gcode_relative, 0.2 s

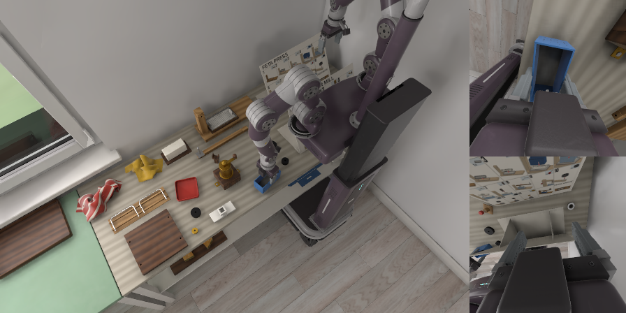R 351 -218 350, 0 0 -100, 0 -100 0, 94. L 79 351 57, -1 0 -100, 98 18 -1, 57. Base. Camera -407 756 1345, 45 -23 -86, -56 -83 -7

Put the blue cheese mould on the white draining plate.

T2 G91 G1 X0.0 Y0.0 Z0.0 A0.0 B0.0 C0.0 S44.6
